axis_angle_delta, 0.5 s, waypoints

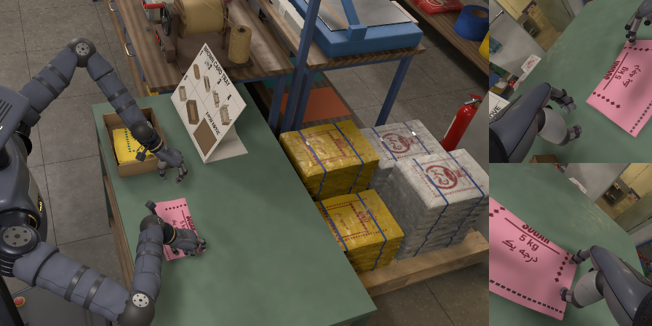R 527 -128 857, 1 2 -100, 100 1 1, 58, tips 15 26 124, 21 94 126, 4 104 125, -10 41 66, -21 39 60. L 555 144 918, -1 -3 -100, -91 42 0, 29, tips 15 -25 124, 23 -69 125, 6 -69 125, -10 -40 66, -21 -39 59. Base. Camera 245 -1033 2270, 31 62 -72, 93 -34 11

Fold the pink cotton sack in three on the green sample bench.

right position: 0.0 -0.1 -0.3; rotation: -0.59 0.81 -0.01 0.2; gripper: 6.5; thumb: 0.0 -0.1 0.0; index: 0.0 1.2 -0.2; middle: 0.0 0.2 0.0; ring: 0.0 0.0 0.0; little: 0.0 0.0 0.0
left position: 0.1 0.0 0.0; gripper: 3.0; thumb: 0.0 0.0 0.0; index: 0.0 0.0 0.0; middle: 0.0 0.0 0.0; ring: -0.1 0.0 0.0; little: 0.0 0.0 0.0
base: 0.0 0.0 0.0
